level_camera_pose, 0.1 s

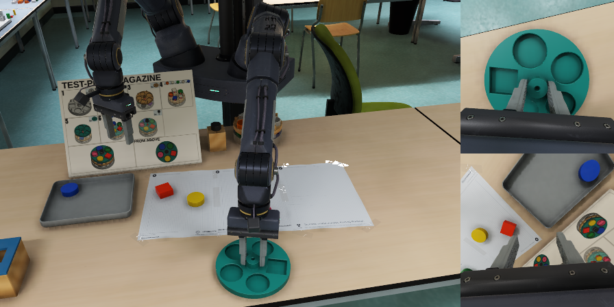R -319 537 961, 0 100 0, -84 0 54, 60. L 30 694 651, -3 98 -18, -99 0 14, 32. Base. Camera 722, -2 53 85, 100 3 0
R420634490500600500416500554060 L508674413497598482401500514032 B500500500

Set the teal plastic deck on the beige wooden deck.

L507674413497598482401500515024
